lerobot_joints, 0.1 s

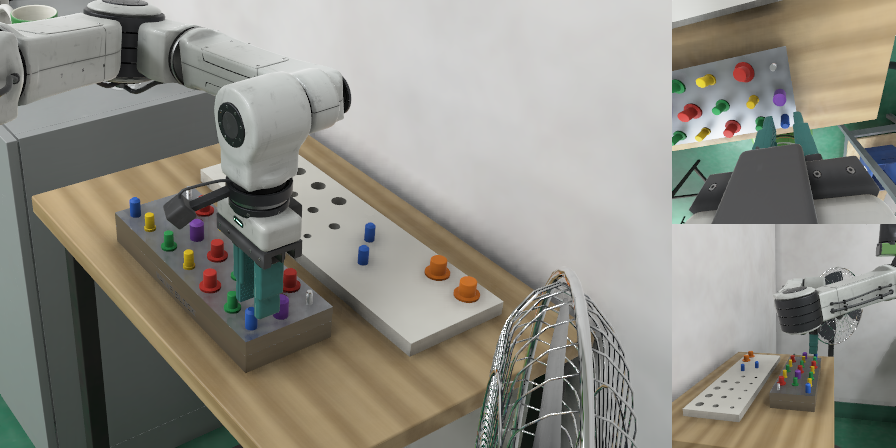R joints -41 76 90 129 -79 -98 -87, 617 -121 884, 0 0 -100, 0 -100 0, 27. Torso joints 356. Base. Camera 120 -882 1560, 52 66 -54, 80 -59 5
{"j1.pos": -40.7, "j2.pos": 76.3, "j3.pos": 90.4, "j4.pos": 128.6, "j5.pos": -78.9, "j6.pos": -98.4, "j7.pos": -87.1, "grip.pos": 29, "t1.pos": 355.9, "forward.pos": 0.0, "left.pos": 0.0, "turn_left.pos": 0.0}

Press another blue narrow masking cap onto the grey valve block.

{"j1.pos": -42.4, "j2.pos": 77.6, "j3.pos": 88.4, "j4.pos": 124.0, "j5.pos": -80.5, "j6.pos": -98.4, "j7.pos": -80.8, "grip.pos": 29, "t1.pos": 355.9, "forward.pos": 0.0, "left.pos": 0.0, "turn_left.pos": 0.0}
